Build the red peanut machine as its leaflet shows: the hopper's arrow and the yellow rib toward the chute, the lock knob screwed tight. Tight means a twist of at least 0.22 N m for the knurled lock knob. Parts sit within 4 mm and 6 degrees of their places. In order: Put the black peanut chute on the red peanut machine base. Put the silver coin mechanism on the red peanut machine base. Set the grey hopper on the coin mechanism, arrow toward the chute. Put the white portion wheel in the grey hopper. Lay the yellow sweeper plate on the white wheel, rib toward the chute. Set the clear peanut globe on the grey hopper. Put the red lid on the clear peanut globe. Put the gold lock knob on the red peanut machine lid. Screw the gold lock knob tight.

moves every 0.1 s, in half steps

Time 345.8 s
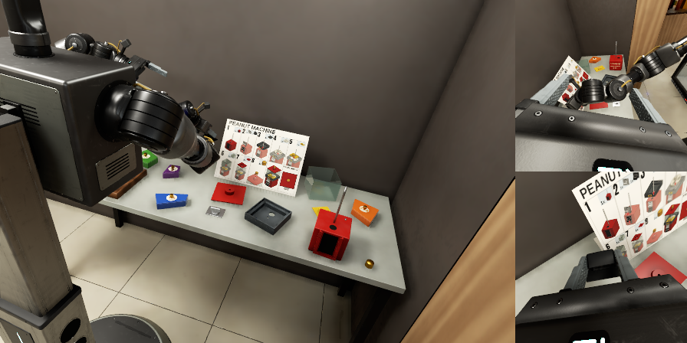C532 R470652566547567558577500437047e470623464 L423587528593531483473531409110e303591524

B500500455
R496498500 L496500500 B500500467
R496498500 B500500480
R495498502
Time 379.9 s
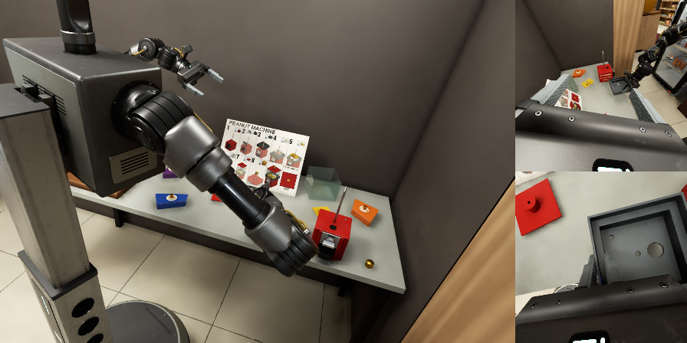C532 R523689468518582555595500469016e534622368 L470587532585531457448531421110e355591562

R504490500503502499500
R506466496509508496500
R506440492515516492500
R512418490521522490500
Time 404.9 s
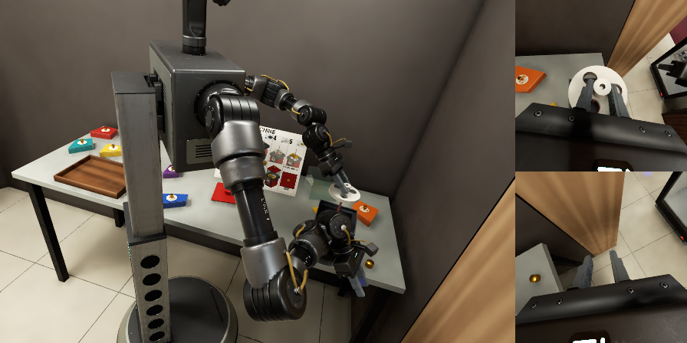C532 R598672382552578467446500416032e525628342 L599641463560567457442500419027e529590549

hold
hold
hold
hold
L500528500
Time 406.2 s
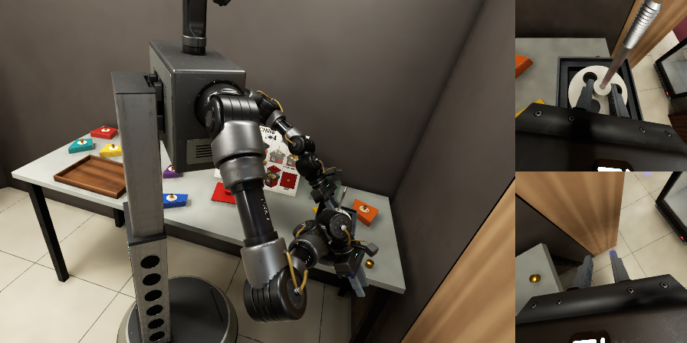C532 R598673382552578467446500416032e525628342 L599671463561566456442500419026e523607544

L500520500
L498512499
hold
hold
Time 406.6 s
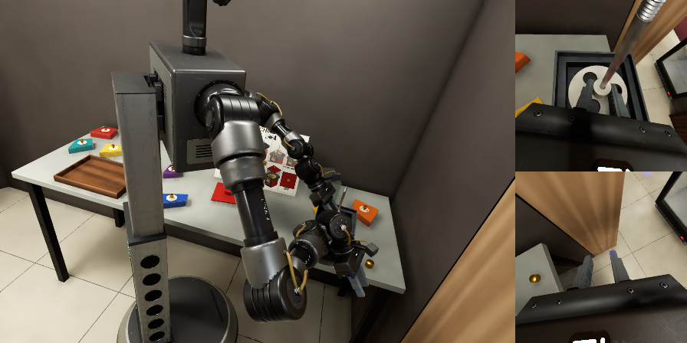C532 R598673382552578467446500416032e525628342 L599674463561566456442500419026e523609543

hold
L500500500500500500515
hold
hold
hold
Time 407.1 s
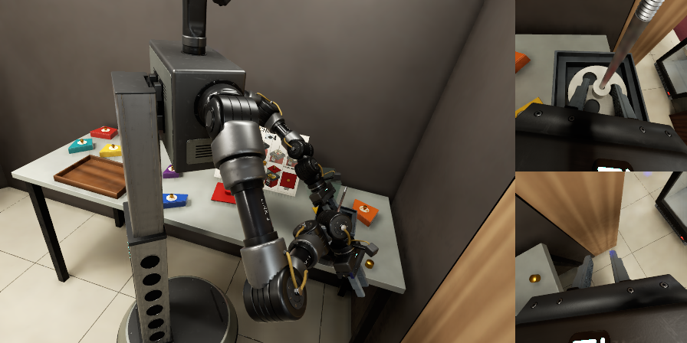C532 R598673382552578467446500416032e525628342 L599674462561566456442500419041e523609543

hold
hold
L500498500
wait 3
L482480513
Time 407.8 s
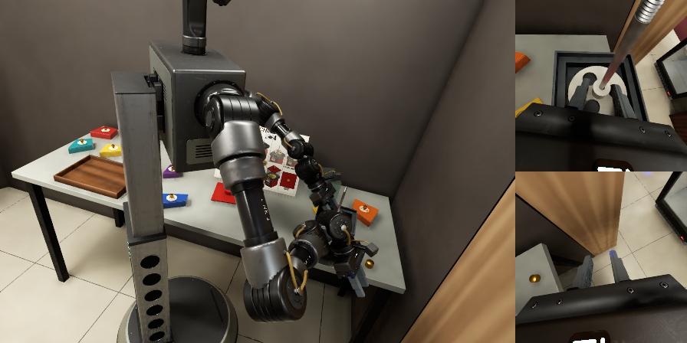C532 R598673382552578467446500416032e525628342 L599674462561566456442500419041e523609543

L461458528
L443442541
L434436547499498502503
L423438555505492512500
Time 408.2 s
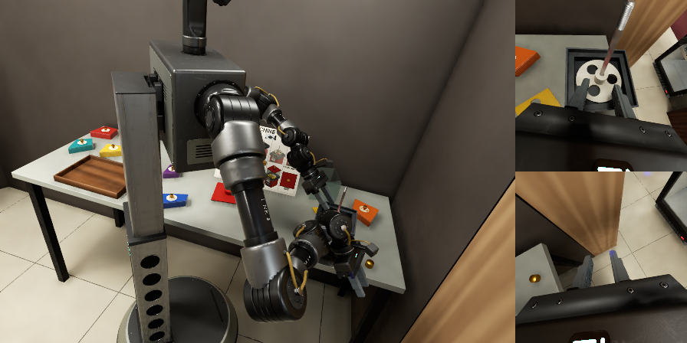C532 R598673382552578467446500416032e525628342 L591665468561566456442500419041e520604557

L417440561511484523507
L430446568516482526500
L446454567517486524500e519426516
L462462557514492521500
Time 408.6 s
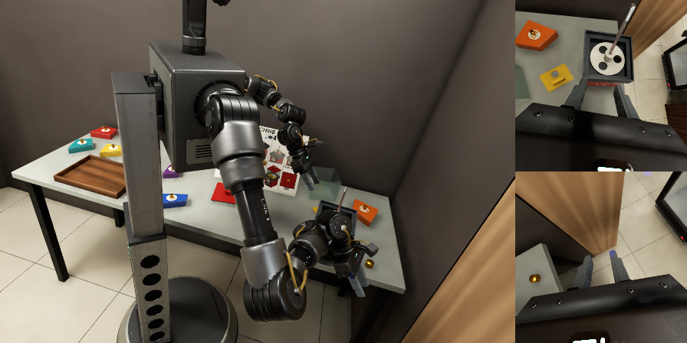C532 R598673382552578467446500416032e525627342 L575652483554578469451499413048e522593565

L472472542511496514500
L484486523507498508500
hold
hold
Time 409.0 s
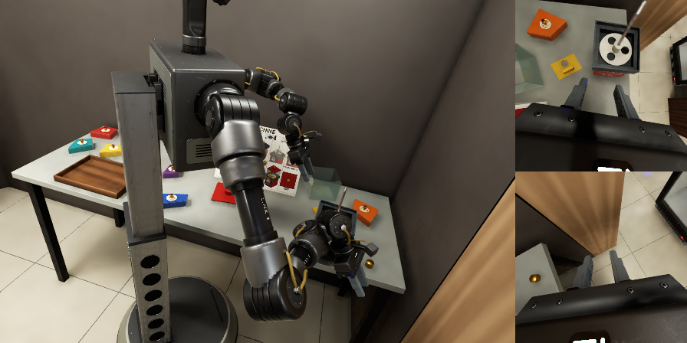C532 R598672382552578466446500416032e525627342 L571649488550583474453500412048e523586567

hold
hold
hold
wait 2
L498500499
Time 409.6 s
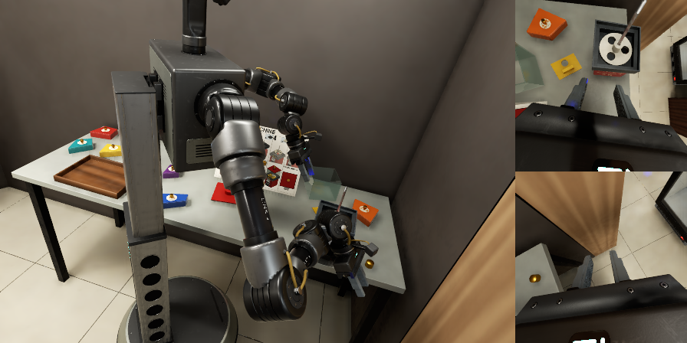C532 R598672382552578467446500416032e525627342 L571649488549583474453500412048e523586566

hold
hold
hold
R500502500 L500504500
R500514500e500514500 L500514500e499514502
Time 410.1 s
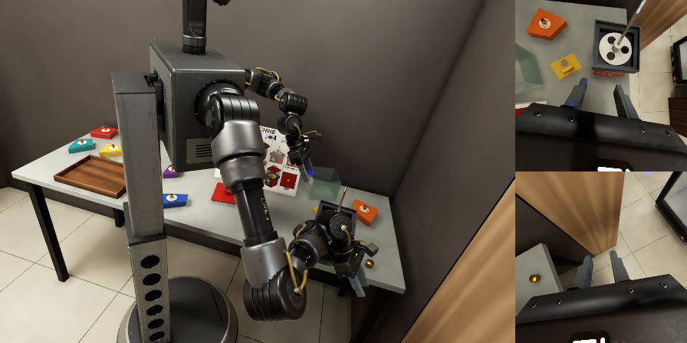C532 R598673382552578467446500416032e524628342 L571649488549583474453500412048e523586566

R500528500e501530498 L500528500e499528502
R500542500e500542500 L499542502e499542502
R500552500e496548503 L502552501e497550501
R500554500e496548503 L500554500e497550501
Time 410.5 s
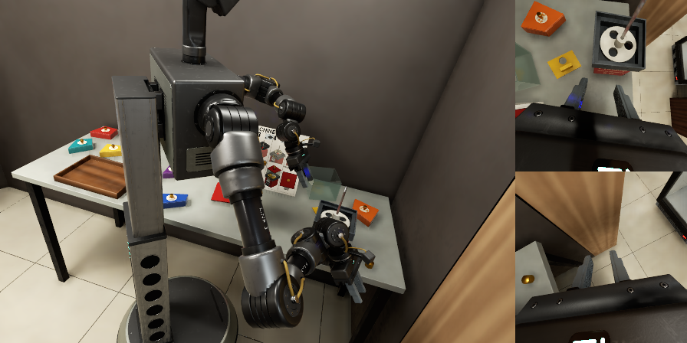C532 R598679382552578467446500416032e524635342 L571656488549583474453500412048e523594566

R500546500e500544500 L500546500e500546500
R500542500e500544500 L500544500e500544500
R499542502e500544500 L500544500e500544500
R499542502e500544500 L500544500e500544500
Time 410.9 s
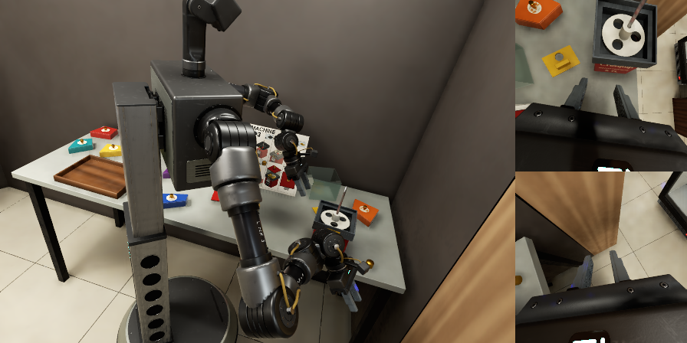C532 R598691382552578467446500416032e524645343 L571667488549583474453500412048e523603566

R500542500e501544498 L499542502e500544500
R500544500e500544500 L499544502e500544500
R500542500e500542500 L500542500e500542500
R500536500e503538499 L498534499e500538500
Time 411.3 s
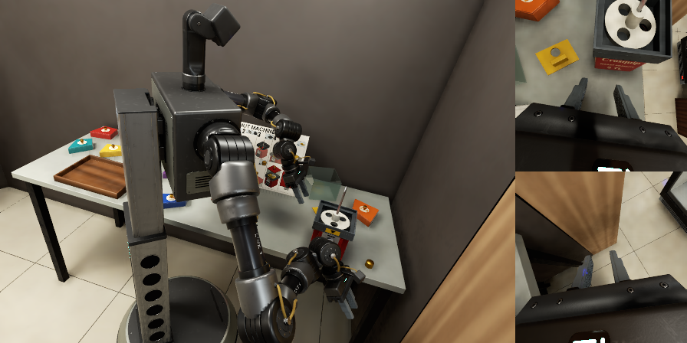C532 R598700382552578467446500416032e524654343 L571676488549583474453500412048e523613566

R498524499e504530496 L498522499e503528499
L500510500e503512499
hold
hold
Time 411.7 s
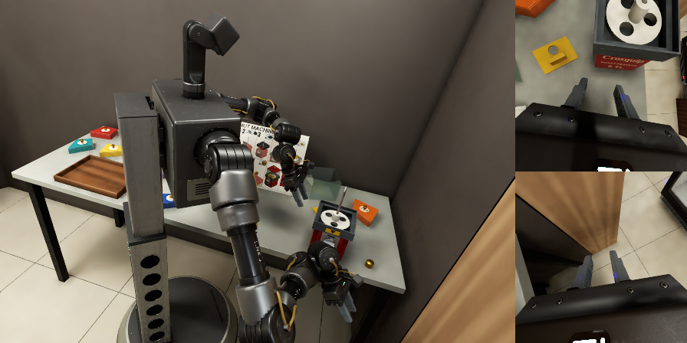C532 R598703382552578467446500416032e525657342 L571679488549583474453500412048e523616566

hold
hold
L513490513496508503500
L529478526494518504500
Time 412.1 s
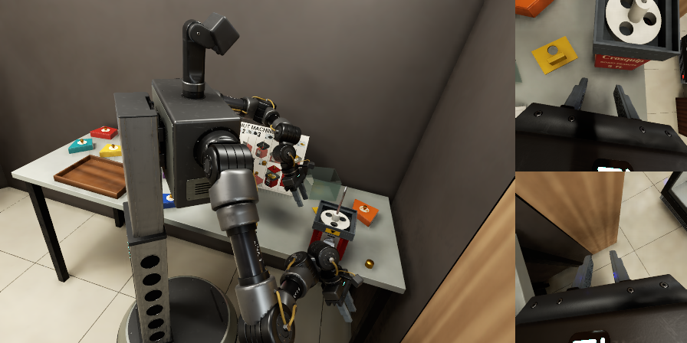C532 R598703382552578467446500416032e525658342 L572678489548583473451499413048e523616568

L548470542492528503500
L559472552492536503500
L566480556492538503500
L567492554493540501500
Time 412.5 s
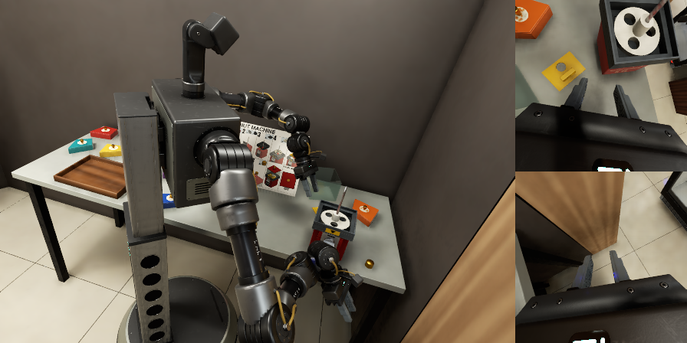C532 R598703382552578466446500416032e524658342 L581673497540583460435494424048e519612575

L567506549496540498500
L563518548498540495500
L555532541500540496500
L547544540501538494500
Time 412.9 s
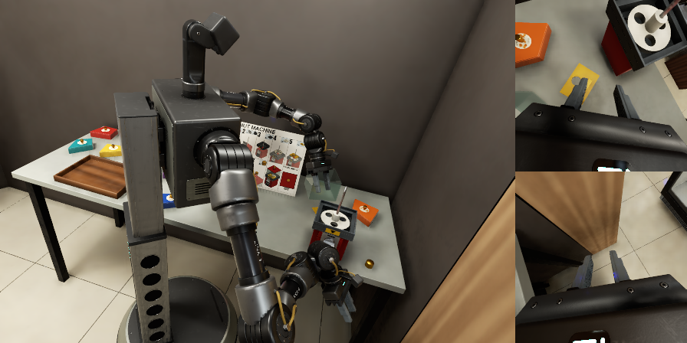C532 R598703382552578467446500416032e525658342 L595675507527581448416494446048e523609570

L534558531504538493500
L520568522505536494500
L508568506505530494500
L497566496504520496500
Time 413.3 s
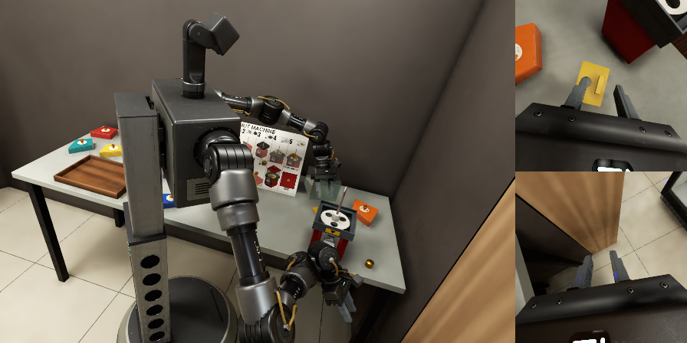C532 R598703382552578466446500416032e525658342 L601688513516581444405498470048e530611553

L495556488502510496500
L499546488
L501528494
hold
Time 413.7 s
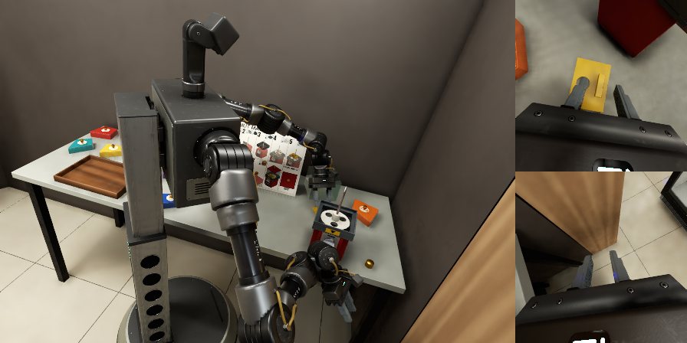C532 R598703382552578466446500416032e525658342 L601698510513582444403500477048e530617546

R500500500
hold
hold
L501522494502500501484
L504542488
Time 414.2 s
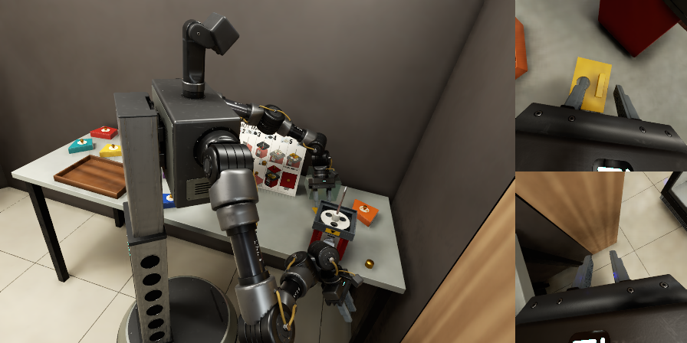C532 R598703382552578466446500416032e525658342 L601700510513582444403500477043e530618545

L503544486
L503532490
L501516494
hold
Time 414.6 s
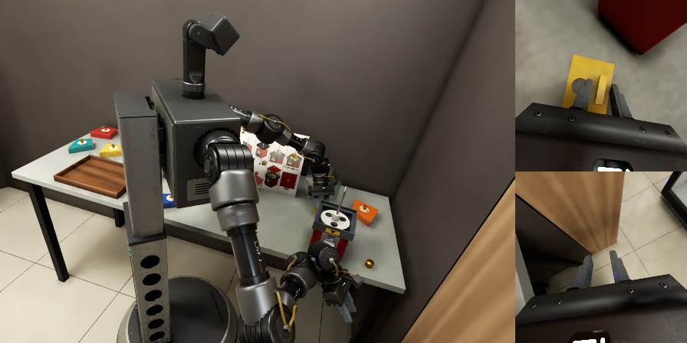C532 R598703382552578467446500416032e525658342 L601708508513582445403500477032e530624536

L502500501
hold
L500500500
L500500500500500500467
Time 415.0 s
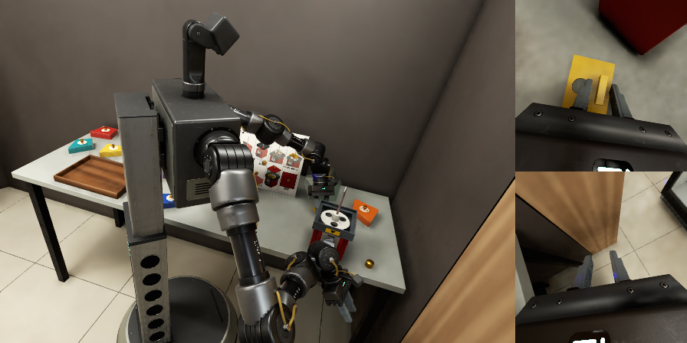C532 R598703382552578467446500416032e525658342 L601708508513582445403500477032e530624536

hold
hold
hold
hold
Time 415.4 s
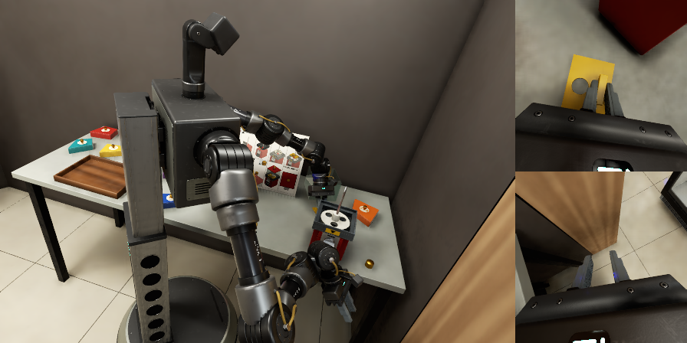C532 R598703382552578467446500416032e525658342 L601708508513582445403500477013e530624536

hold
L499482502
L499452502e503454555
L499428502
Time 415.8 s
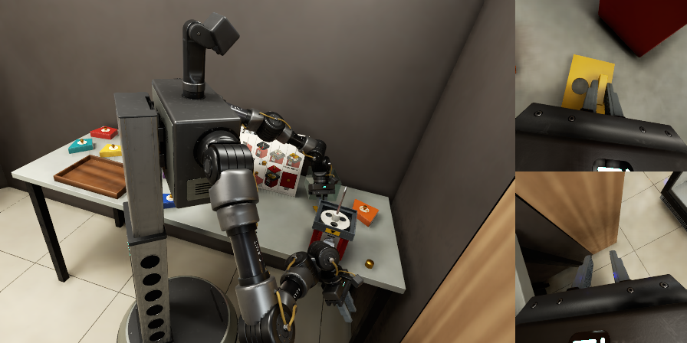C532 R598703382552578467446500416032e525658342 L602705508513582445403500477013e531620541

L497426501
L497446501
L500472500
hold
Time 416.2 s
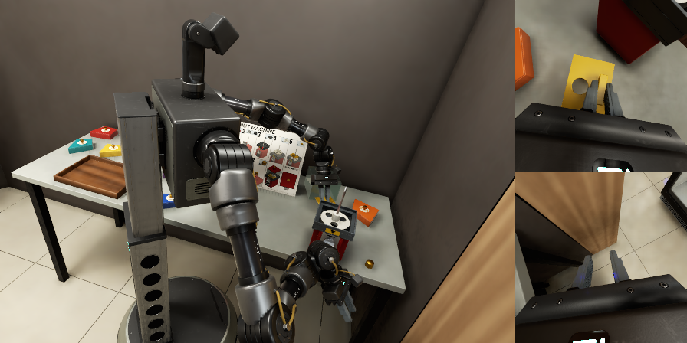C532 R598703382552578467446500416032e525658342 L601693508513582445403500477013e531612549

hold
hold
hold
R500492500e500494500 L498492499e499494502
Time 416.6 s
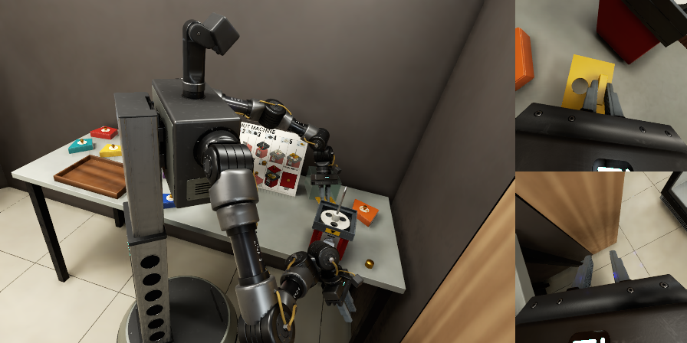C532 R598703382552578467446500416032e525658342 L601693508513582445403500477013e531612549

R500480500e500482500 L498480499e499482502
R500466500e500468500 L500466500e500468500
R499456502e501458498 L499456502e499458502
R497446501e504452497 L500446500e499450506
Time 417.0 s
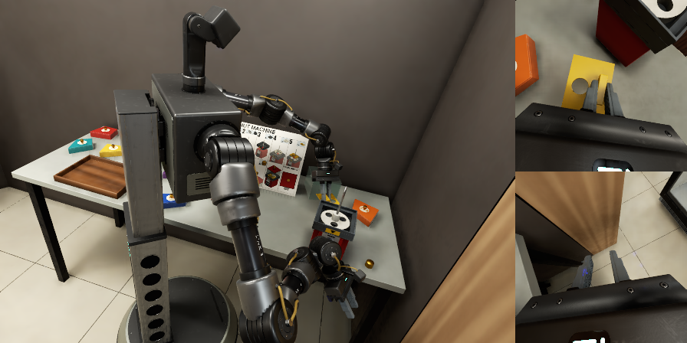C532 R598696382552578467446500416032e525652342 L601686508513582445403500477013e531606549

R498448499e504454497 L500448500e499452506
R500458500e500460500 L500458500e499460502
R500462500e499462502 L500462500e500462500
R500462500e499460502 L500462500e500462500
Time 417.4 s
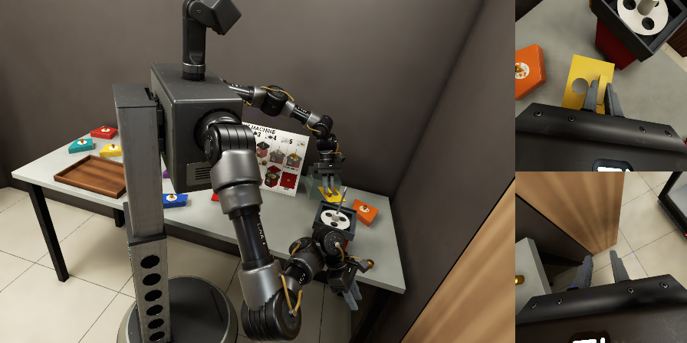C532 R598687382552578467446500416032e525643341 L601677508513582445403500477013e531597550

R500460500e500458500 L499458502e500460500
R500458500e500458500 L497458501e499460502
R500458500e500458500 L500458500e499458502
R500462500e499460502 L500462500e500460500
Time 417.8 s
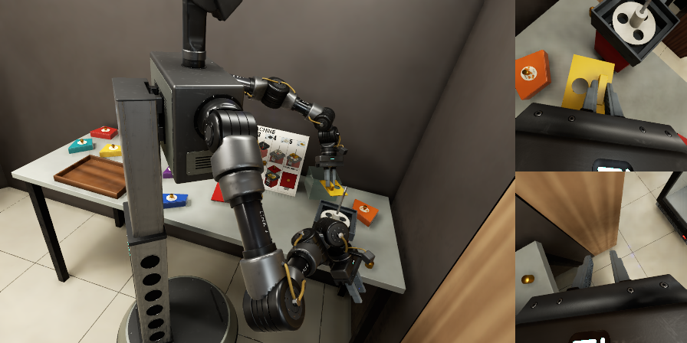C532 R598678382552578467446500416032e525634341 L601668508513582445403500477013e531588550

R500460500e499460502 L500460500e501460498
R500460500e500458500 L500460500e500460500
R500456500e500456500 L500456500e500458500
R497460501e497458501 L498458499e500460500
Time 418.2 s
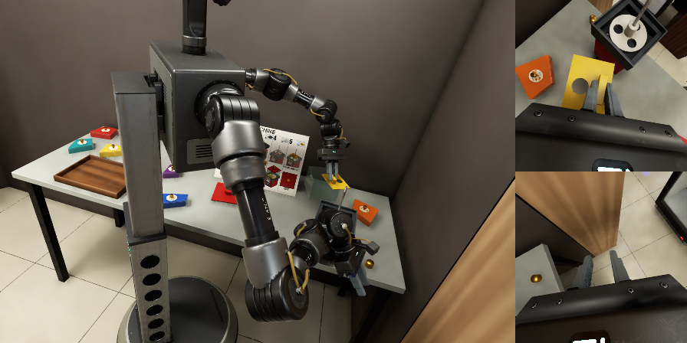C532 R598670382552578467446500416032e525626342 L601660508513582445403500477013e531580550

R497466501e496462503 L500466500e500464496
R500480500e496474504 L499480502e500476496
R500492500 Le499490497
hold
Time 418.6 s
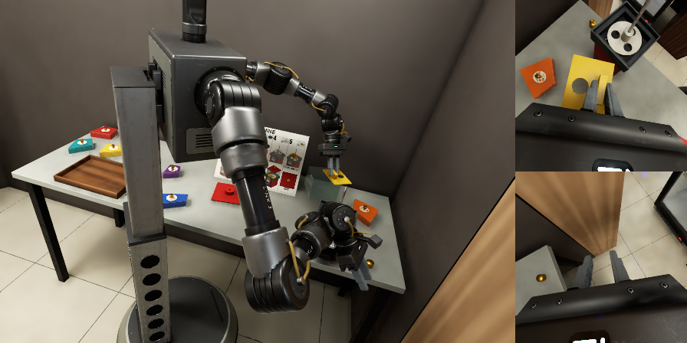C532 R598665382552578467446500416032e524620342 L601655508513582445403500477013e531574549

hold
hold
hold
L498488490495492497500
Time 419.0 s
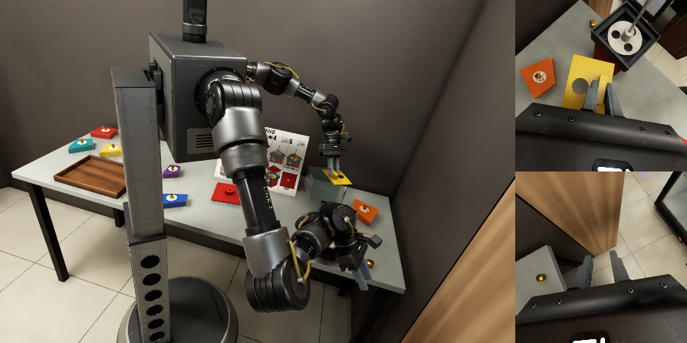C532 R598665382552578467446500416032e525620342 L601655508513582445403500477013e531574549

L499478479491484495500
L498466468488476494500
L497456461484470492500
L497448453482466491500
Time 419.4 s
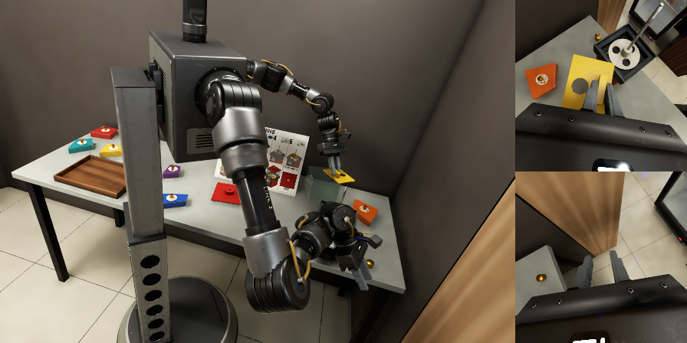C532 R598665382552578467446500416032e525620342 L601651503523578442407501465013e526576562

L494448450483466494500
L495448444486466497500
L494450441489464499500
L491450437490462502500
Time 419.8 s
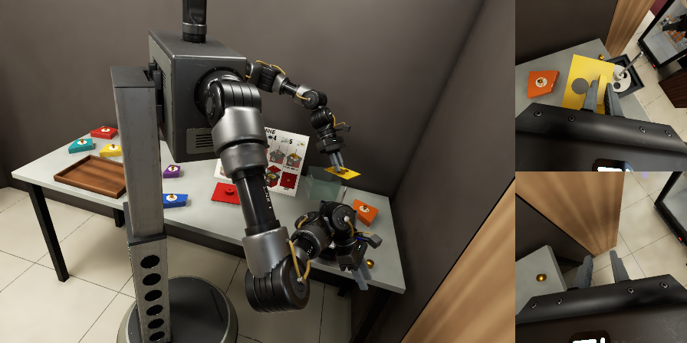C532 R598665382552578467446500416032e525620342 L600640492540571442418499442013e522580568

L488452431494462504500
L488456427497464505500
L486460421502464510500
L486470417505464512500
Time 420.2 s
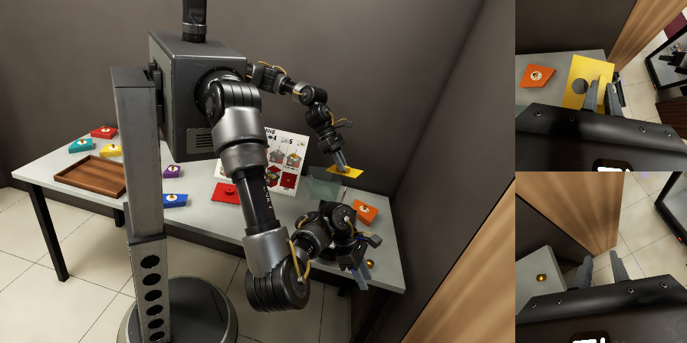C532 R598665383552578466446500416032e525620342 L598630478553570452437495423013e526579560

L485478414512466513500
L487496415513470513500
L491512421515474514500
L501532445515480510500
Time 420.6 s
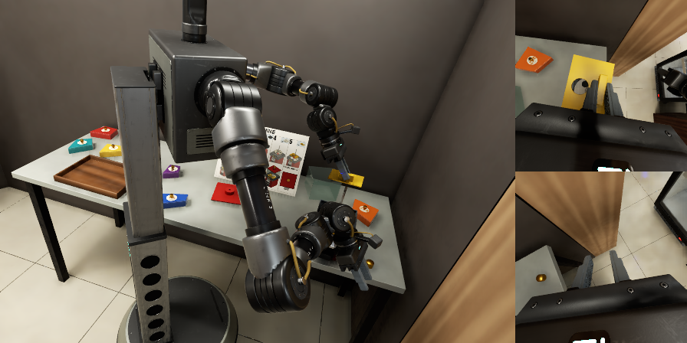C532 R598665382552578466446500416032e525620342 L595628461555578470457496410013e534573535

L508548466512486506500
L507566486505492503500
L502576496
L500580504
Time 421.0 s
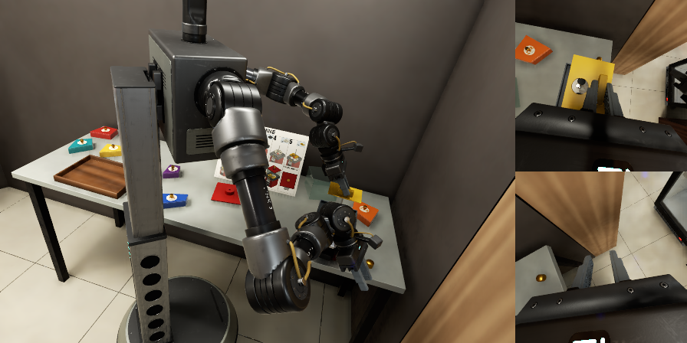C532 R598665382552578467446500416032e525620342 L596641454554582480465500406013e533577524

L498580504500500500500
L499578502
L499574497
L498562499
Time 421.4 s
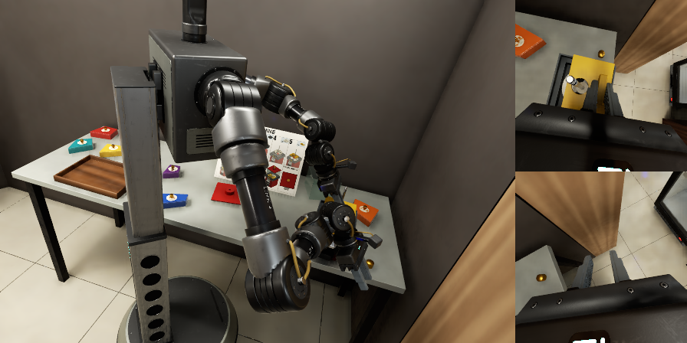C532 R598665382552578467446500416032e525620342 L596656454553582481465500406013e531587523

L497546501
L499526502
L500510500
hold
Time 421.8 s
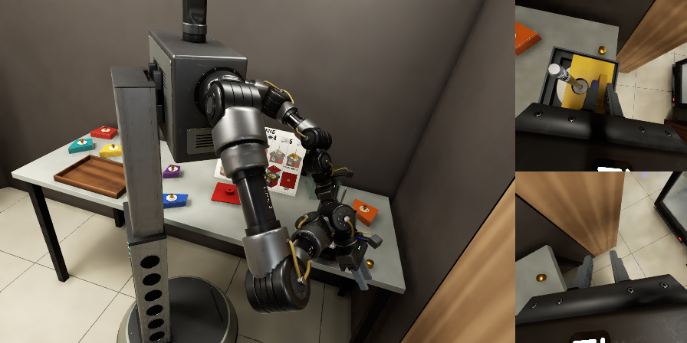C532 R598665382552578467446500416032e525620342 L596664454554582480465500406013e530590521

hold
hold
L499498502
hold
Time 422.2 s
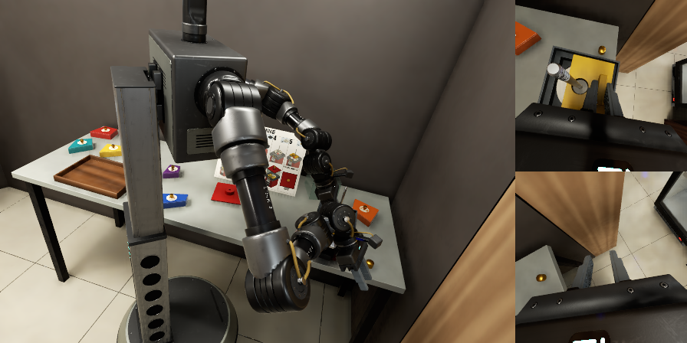C532 R598665382552578467446500416032e525620342 L596664454553582480465500406013e530590521

L499502502
L499510502
L497514501500502500500
L498514499
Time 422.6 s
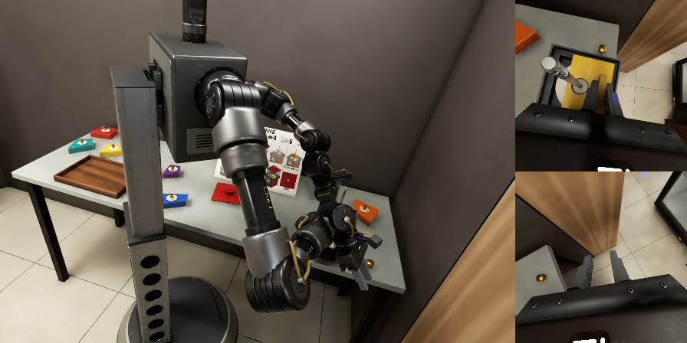C532 R598665382552578467446500416032e525620342 L596666454553582480464500407013e529591522

L500510500
hold
hold
hold
L499508502
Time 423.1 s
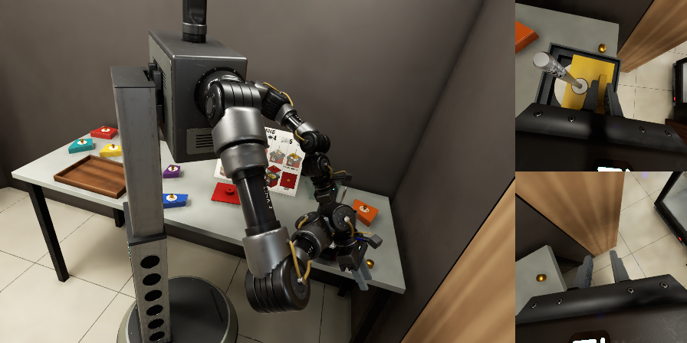C532 R598665382552578467446500416032e525620342 L596667454553582480464500407013e529592521

L501516503
L500518500
L500516500
L498512499
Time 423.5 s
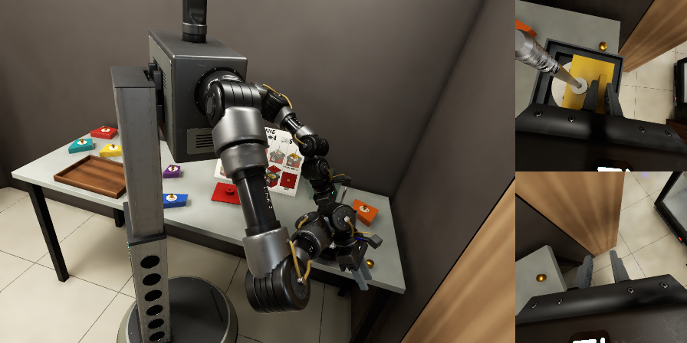C532 R598665382552578467446500416032e525620342 L596671454553582480464500407013e528593520

L500512500
L500510500
L499510502
hold
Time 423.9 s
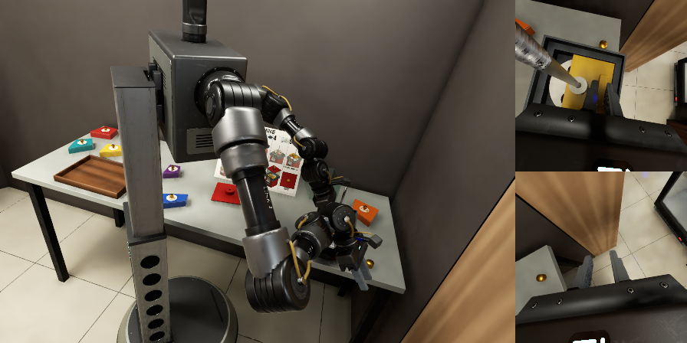C532 R598665382552578467446500416032e525620342 L596673454553582480464500407013e528595519

L499504502
L500500500
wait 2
L500500500500500500514
L500500500500500500507
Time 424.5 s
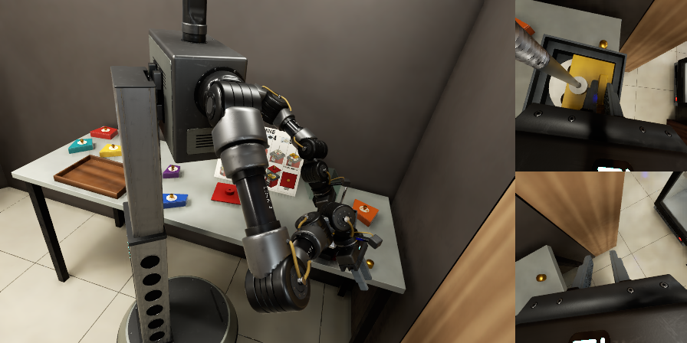C532 R598665382552578467446500416032e525620342 L596673454553582480464500407013e528595519

hold
hold
hold
hold
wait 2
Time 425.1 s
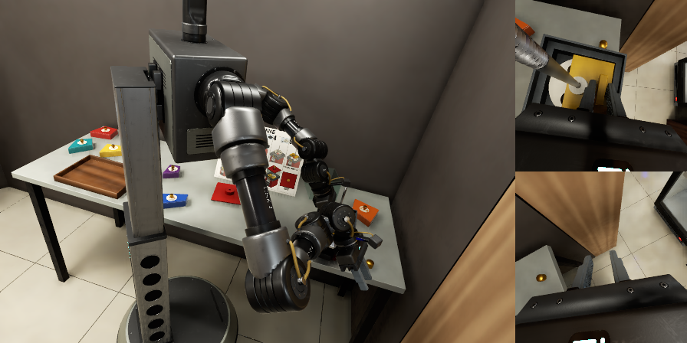C532 R598665382552578467446500416032e525620342 L596673454553582480464500407020e528595519

L486478506
L471456512
L459436520
L454430528
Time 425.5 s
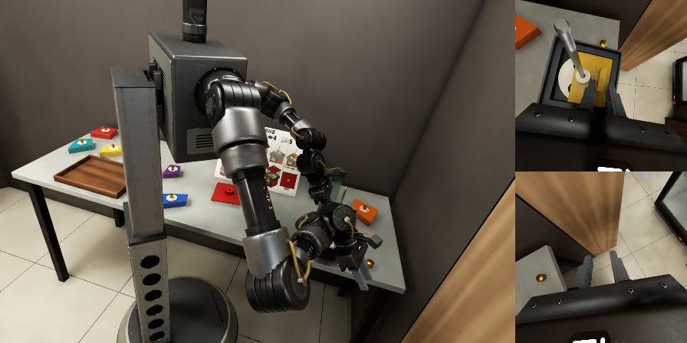C532 R598665382552578467446500416032e525620342 L590664457553582480464500407020e529592527

L464444558496498496500
L479466586491494491524
L491488607490492488500
L501498613488492487500
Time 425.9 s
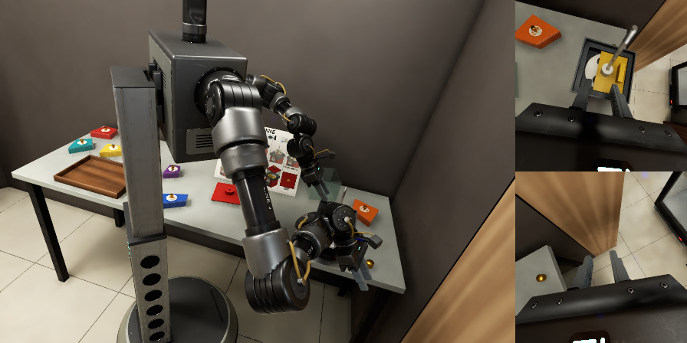C532 R598665382552578467446500416032e525620342 L586658474560577478468498405041e527591547

L507504615491490487500
L508506612491488487500
L512510609494488486500
L517512609496486487500
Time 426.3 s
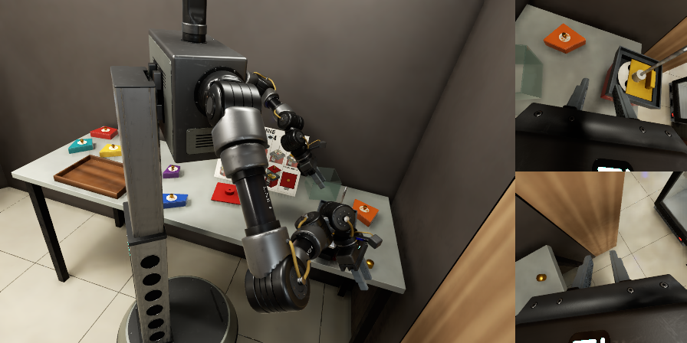C532 R598665382552578467446500416032e525620342 L589659497568570479476495403044e517592568

L521518614497484487500
L525524611497484487500
L529530607499484488500
L533534604502482487500
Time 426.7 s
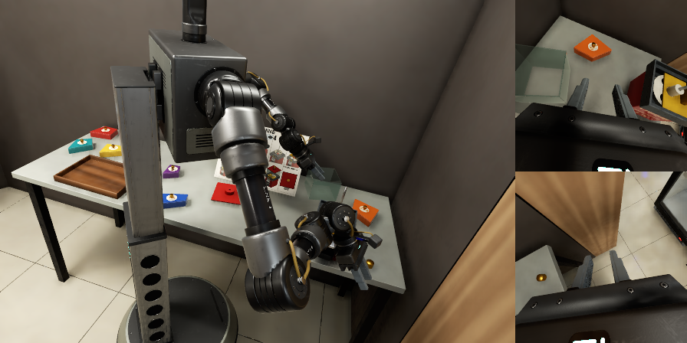C532 R598665383552578467446500416032e525620342 L594664518575564486485495401044e508595580

L535538594504480488500
L539544587505480489500
L536542570505484491500
L529536548504486493500
